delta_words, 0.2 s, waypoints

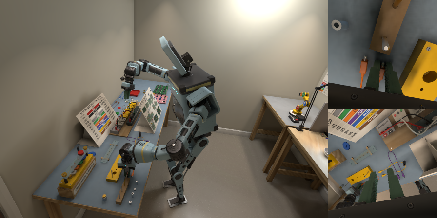R -243 648 1281, -12 96 -24, 47 27 84, 21. L -166 983 825, 0 100 -1, -100 0 6, 11. Base. Camera 995, 4 49 87, 100 -8 0

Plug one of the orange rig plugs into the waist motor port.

R right 1 up 3 near 4 ccw 1 tipleft 2 open 9 L up 13 tipaway 0 close 11 B500500500
